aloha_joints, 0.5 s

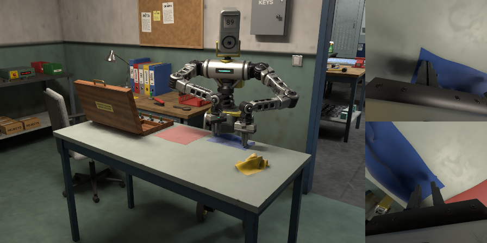R joints 83 6 -103 87 83 -76 33, 398 40 44, 0 0 -100, 76 -65 0, 24. L joints 56 45 -69 97 66 -89 40, 446 218 23, 0 0 -100, -13 -99 0, 2. Torso joints 464. Base. Camera 2089 550 680, -88 -37 -30, -39 92 -1
[0.978, 0.782, -1.207, 1.688, 1.158, -1.545, 0.703, 0.02, 1.443, 0.106, -1.797, 1.525, 1.454, -1.328, 0.580, 0.22, 0.464, 0.000, 0.000, 0.000]

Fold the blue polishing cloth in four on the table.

[0.981, 0.783, -1.214, 1.686, 1.160, -1.539, 0.704, 0.04, 1.401, 0.095, -1.818, 1.489, 1.418, -1.295, 0.570, 0.22, 0.465, 0.000, 0.000, 0.000]
